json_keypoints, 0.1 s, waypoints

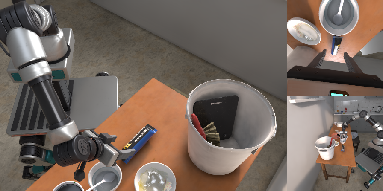R 305 -437 120, 43 45 -78, -72 69 0, 76. Camera 349 -899 951, 5 63 -77, 100 -8 -1
{"arm": {"points": [252.6, -491.3, 214.0, 339.3, -470.4, 120.5, 270.1, -404.3, 120.1]}}

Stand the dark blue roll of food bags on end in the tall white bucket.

{"arm": {"points": [253.3, -489.7, 199.8, 340.1, -468.6, 106.5, 271.2, -402.1, 106.6]}}
